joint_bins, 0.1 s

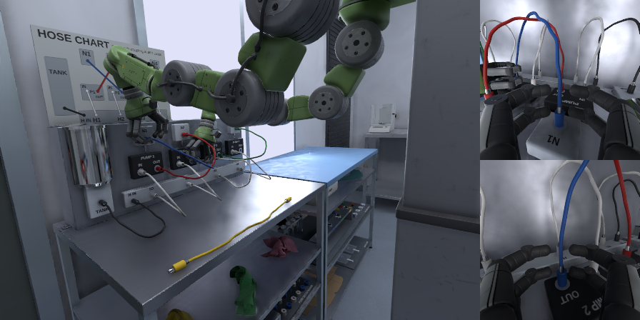R joints -5 30 43 33 157 128 56, 639 -53 982, 0 37 -93, 2 93 37, 24, tips 19 -20 131, 18 20 131, -18 21 131, -18 -21 130. L joints 2 33 61 22 81 -149 -22, 637 135 1096, 2 -31 -95, -1 95 -31, 25, tips 19 21 131, 18 -20 131, -18 -21 131, -18 21 131. Torso joints 749. Base. Camera -105 571 1163, 63 -75 -18, -77 -64 -5

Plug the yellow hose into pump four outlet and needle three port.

128 126 131 127 128 127 128 48 128 128 128 128 128 128 128 128 128 128 128 128 128 126 128 131 130 126 130 50 128 128 128 128 128 128 128 128 128 128 128 128 129 128 128 128
